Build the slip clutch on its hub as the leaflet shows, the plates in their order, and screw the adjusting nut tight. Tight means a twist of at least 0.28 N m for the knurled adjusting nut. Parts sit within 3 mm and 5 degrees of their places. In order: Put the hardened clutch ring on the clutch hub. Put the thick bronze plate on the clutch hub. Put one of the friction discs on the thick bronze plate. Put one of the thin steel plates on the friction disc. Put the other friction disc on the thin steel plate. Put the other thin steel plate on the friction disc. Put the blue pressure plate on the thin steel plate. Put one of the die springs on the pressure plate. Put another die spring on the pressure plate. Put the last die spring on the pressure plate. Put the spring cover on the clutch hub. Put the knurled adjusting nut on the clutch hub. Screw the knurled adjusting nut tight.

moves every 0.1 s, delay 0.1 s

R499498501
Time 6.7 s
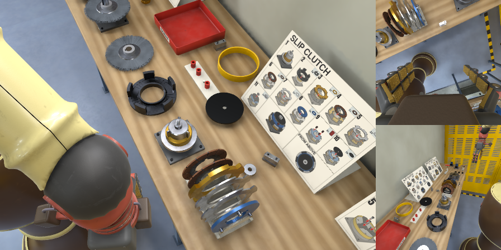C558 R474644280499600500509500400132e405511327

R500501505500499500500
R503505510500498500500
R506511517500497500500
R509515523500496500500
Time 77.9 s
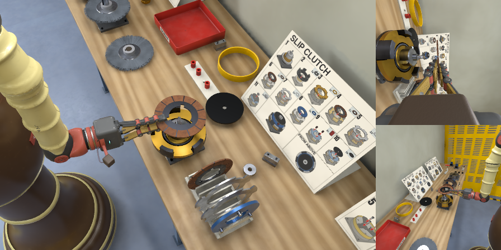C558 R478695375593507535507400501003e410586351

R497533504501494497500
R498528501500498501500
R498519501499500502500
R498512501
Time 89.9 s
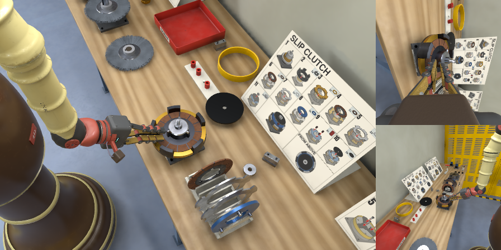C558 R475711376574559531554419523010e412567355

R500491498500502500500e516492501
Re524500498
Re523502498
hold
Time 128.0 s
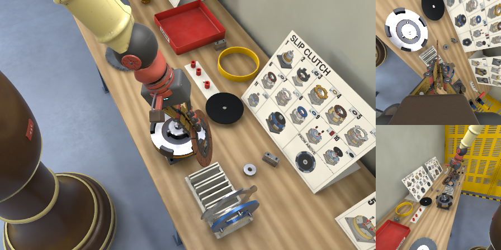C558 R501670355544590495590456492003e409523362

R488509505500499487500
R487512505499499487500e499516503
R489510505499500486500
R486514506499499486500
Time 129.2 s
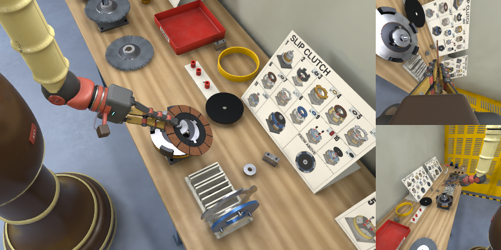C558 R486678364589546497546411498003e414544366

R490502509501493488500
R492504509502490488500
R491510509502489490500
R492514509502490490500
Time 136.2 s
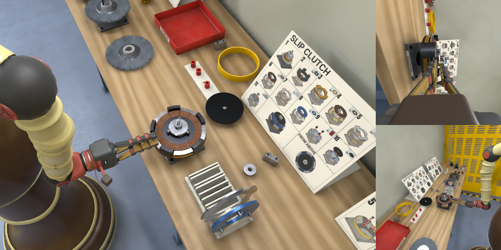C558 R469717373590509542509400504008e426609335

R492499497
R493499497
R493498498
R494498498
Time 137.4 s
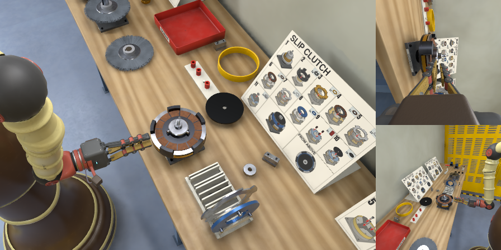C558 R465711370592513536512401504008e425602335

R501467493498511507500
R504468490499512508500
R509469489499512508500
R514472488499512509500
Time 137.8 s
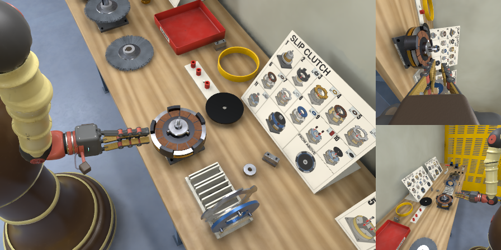C558 R466699367595523522523403503016e424586342

R518474488499512509500
R521476488499512509500
R521478488498512510500
R520480488498512510500
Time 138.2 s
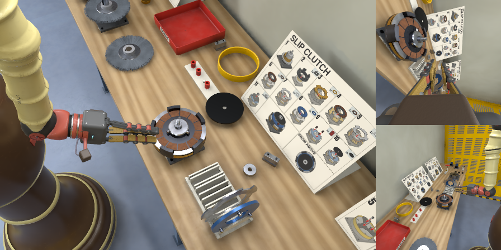C558 R475688361593538504538407499016e418559356

R518482488499511511500
R517485488500509512500
R517486487500506513500
R516487487501504514500
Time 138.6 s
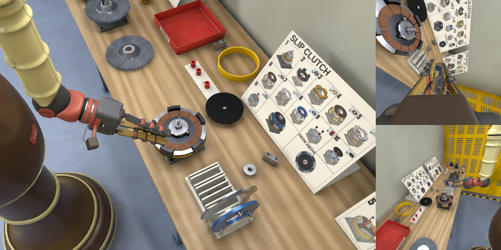C558 R483682356585553492552415494016e411542361

R516488487501503515500
R516488487501502516500
R516490487502502516500
R515491487502502515500
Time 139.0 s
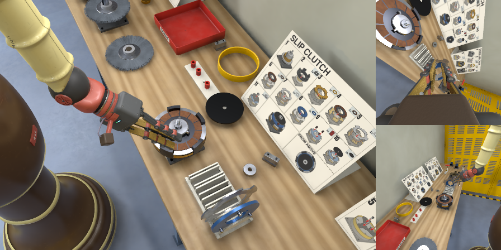C558 R490678350570570491570429490016e404532360

R515493487501502515500
R515495487501502515500
R512497490501503512500
R509499492501502508500
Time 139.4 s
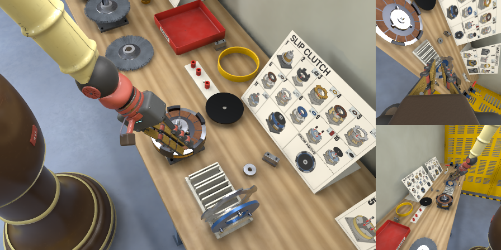C558 R497677345554583491582445486016e405529358

R507498494501502505500e514501497
R507496493501502505500e519497496
R507498494501502505500
R506503496502501505500
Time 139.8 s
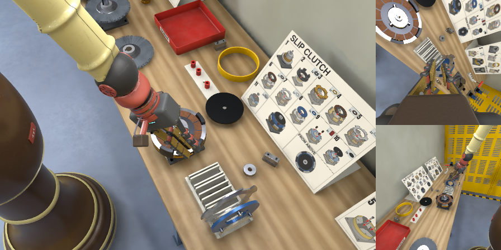C558 R501676343547588491586452483016e410528357

R506504496502501505500
R508498491501502505500e511506497
R507498489500503506500
R507498489500503507500
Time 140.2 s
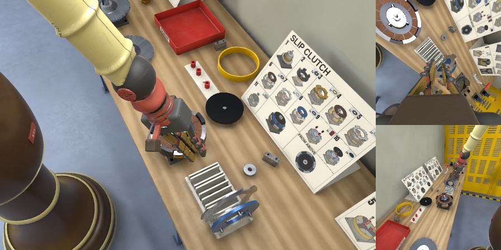C558 R504678341541591492589459481016e414529355

R513497489501504509500
R517499487502505512500
R519498487503507511500
R516499488503510508500
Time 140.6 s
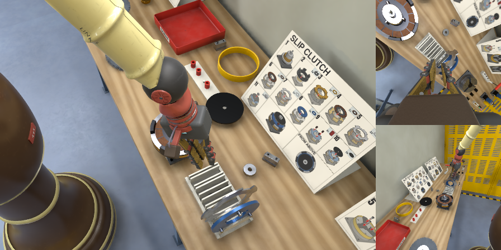C558 R511677335524597493593475472016e421535352

R514499488502512505500
R514499489502514503500
R514500489502515503500
R514502490502514503500
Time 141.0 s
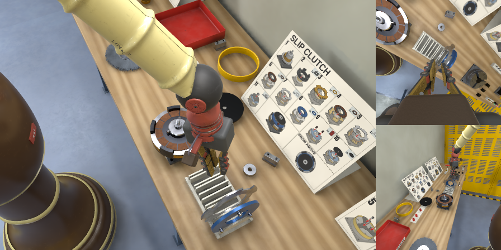C558 R518678329516598492586482453016e427541350

R514503491502514503500
R512503491503515503500
R510503492503515503500
R508503493502514503500
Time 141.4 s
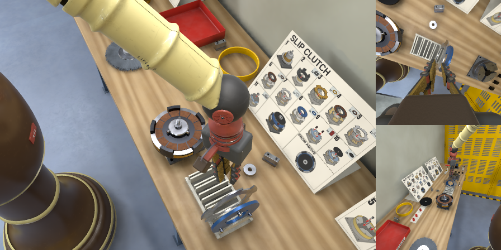C558 R523680326510599494577488437016e431547348

R506504495502514503500
R504506497502514503500
R503508497502514503500
R502510497502514503500
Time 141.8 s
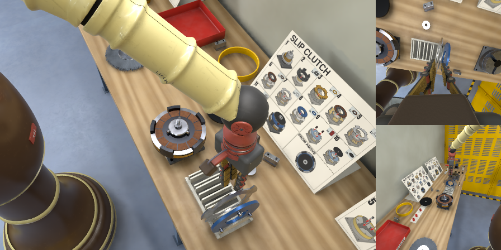C558 R526683323503600496562494422016e436554346

R501511498502513502500
R501510499502511502500
R500507500502508501500
R499504500501505501500
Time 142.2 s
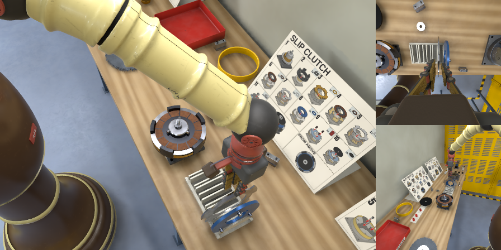C558 R527688322499600499547499412016e439561344

R498501500500503500500
hold
R498499501500500500500
hold
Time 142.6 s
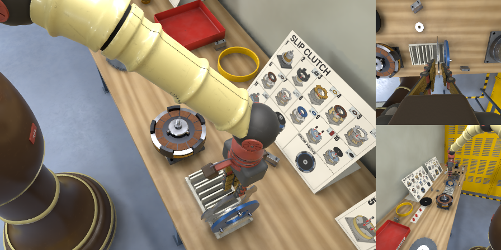C558 R527689322498600499543500410016e440563343

hold
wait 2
R498497502
hold
hold
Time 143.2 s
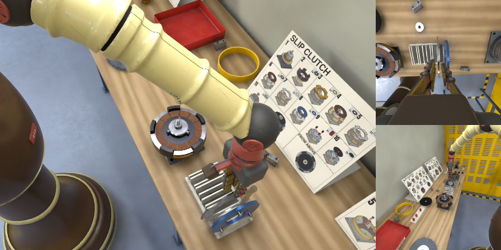C558 R527689322498600499544500410016e440563343

hold
R499499501
R499501501
R498503501
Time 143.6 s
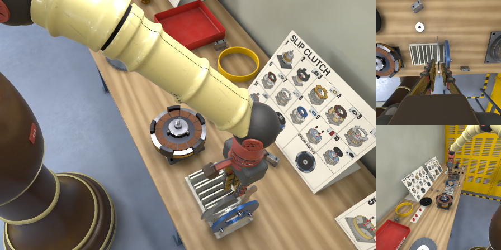C558 R527690322498600499544500410016e440564343

R498504501
R498504501
R498504500
R499503500
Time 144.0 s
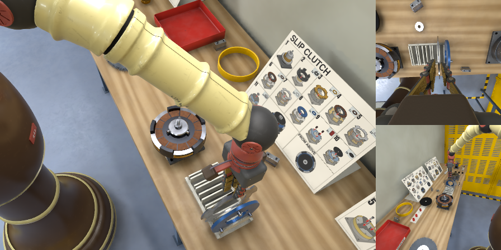C558 R527692322498600499544500410016e441565343

R499503500
R499503501
R498504501
R499504501
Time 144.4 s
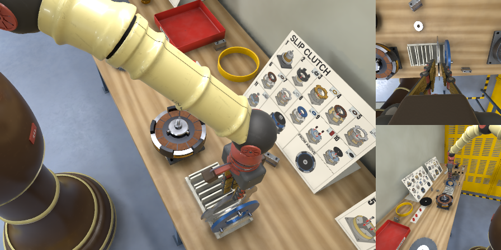C558 R527695322498600499544500410016e441567343

R499504501
R499503501
R499503502
R499504501
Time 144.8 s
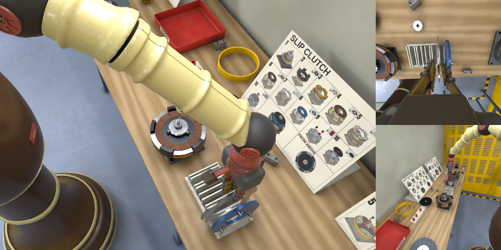C558 R527697322498600499544500410016e442568343

R498504501
R498504500
R498503500
R498504501
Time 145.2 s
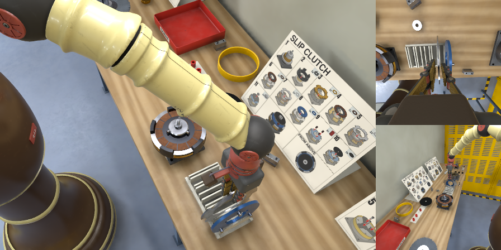C558 R527700322498600499544500410016e442570343

R498504501
R498504501
R499503501
R499502501
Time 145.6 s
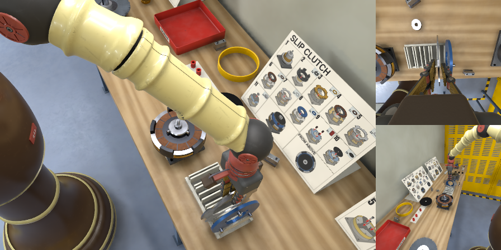C558 R527702322498600499544500410016e443571343

hold
hold
R498498501
hold
R498498501500500500484
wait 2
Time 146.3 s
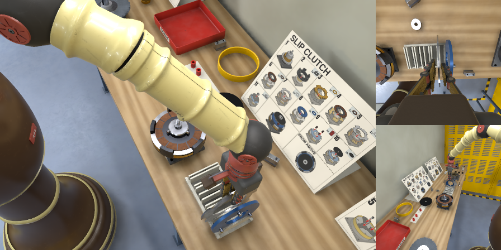C558 R527703322498600499544500410016e443572342

hold
hold
hold
hold
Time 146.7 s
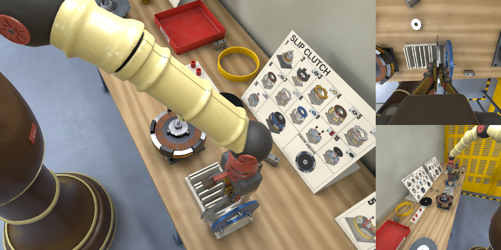C558 R527703322498600499544500410004e443572342

hold
hold
hold
hold
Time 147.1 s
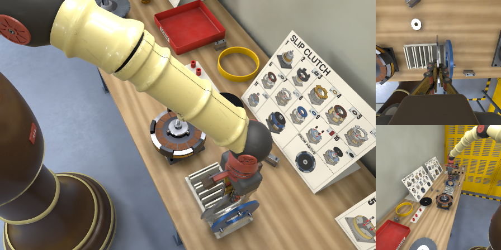C558 R527703322498600500544500410003e443572342

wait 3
R499491500
R498484500
R499474500
R498466501
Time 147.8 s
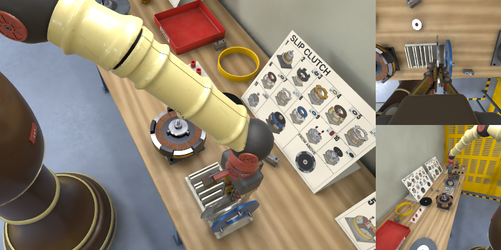C558 R527699322498600500544501410003e442570342

R499459501
R499457501
R500457501
R501456501
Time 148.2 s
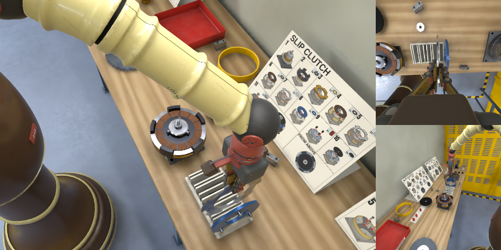C558 R527683322498600499544500410003e439561343

R500454501
R499454500
R498460500
R497468501500498500500
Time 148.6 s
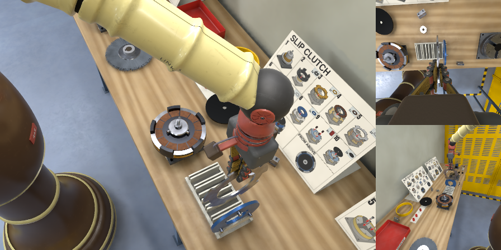C558 R527664321498600499544500410003e433550345

R497479502500494499500
R498486503499489499500
R497490504499486499500
R496489505499486499500
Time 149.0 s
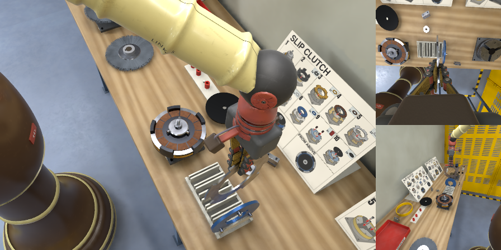C558 R527658322499600499554499416003e431547345

R494491506499486499500
R493491507499486499500
R492492508499486499500
R492494508499486499500
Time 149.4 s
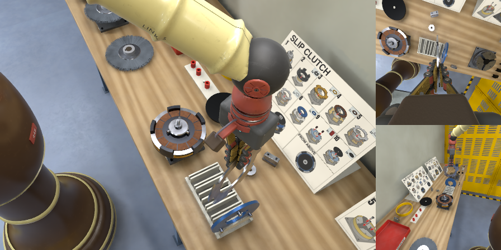C558 R525656324501600497570497429003e429543347

R493495508499486499500
R491496508499486499500
R491496508498487496500
R490498509497488494500
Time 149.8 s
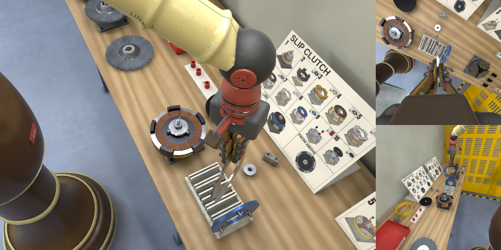C558 R522655328506600496585493447003e424537350

R489497510497488493500
R488498511497488493500
R488499511497489493500
R487502511498489493500
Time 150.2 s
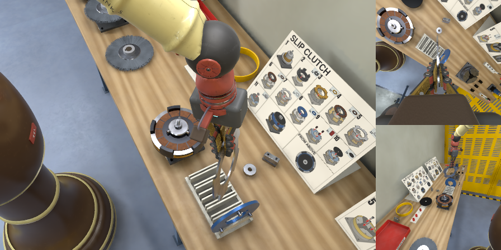C558 R517655332518598493591481464003e417530353

R487501512498488493500
R487501512497489493500
R488501511497491491500
R487503510498494489500
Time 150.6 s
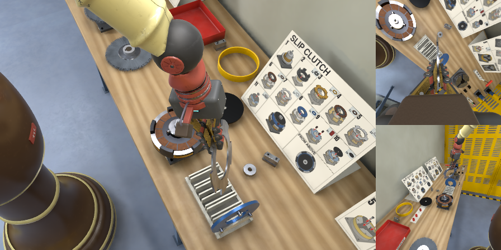C558 R513657336529596493593470478003e412526355

R486504509498497488500
R484506509497498487500
R484508511498498486500
R484508512499499487500
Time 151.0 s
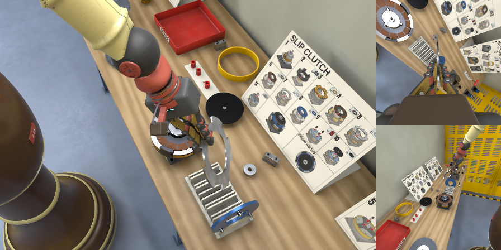C558 R507661341549586491585450485003e404521357

R485508510498499488500e494507505
R485508510498499488500
R484510510498498487500
R486507511499498486500
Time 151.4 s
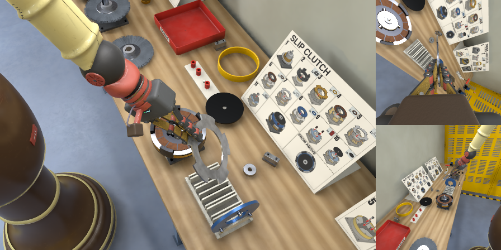C558 R501665346565575489574434488003e402524359

R484510512499498487500
R485511513498498486500
R485511514498498486500
R484511515499498486500
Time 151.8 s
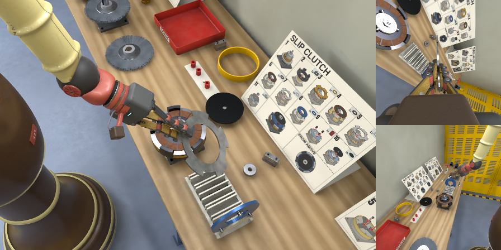C558 R495671351579561490560420492003e406530361

R484511515499497485500
R485511514499497485500
R485511513500496486500
R487510513500494488500
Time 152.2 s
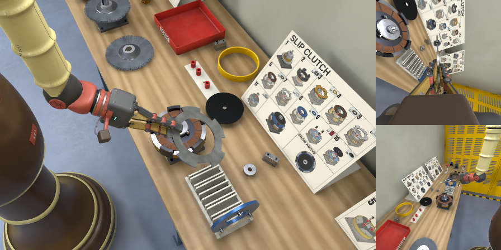C558 R490676357589545492545411495003e413539362

R487510513500492489500
R486510514501490490500
R486510515502489491500
R487509515502489491500
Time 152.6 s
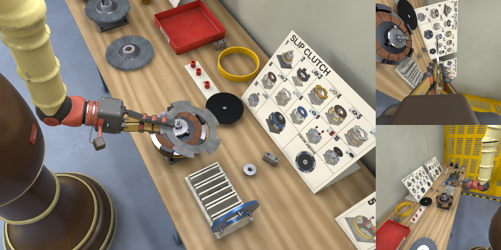C558 R484681364595531504531405499003e421554360

R488510514501489491500
R488512514501488491500
R490513514502488491500
R491514513502489491500
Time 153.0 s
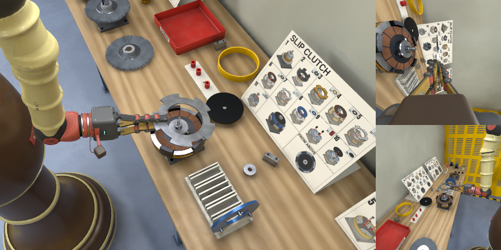C558 R479686370596519521519402501003e426569353

R492517512501489491500
R493521511502489491500
R494527509503488493500
R495532506502489494500
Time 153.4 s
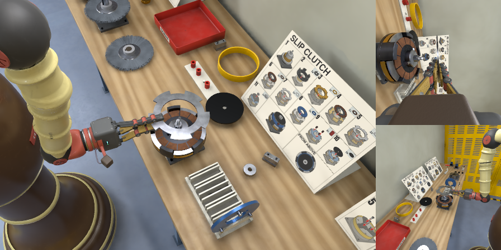C558 R476695376592506538506400500003e430586345

R497532503500493498500
R498528501498497503500
R499520500497499505500
R499514499497500504500
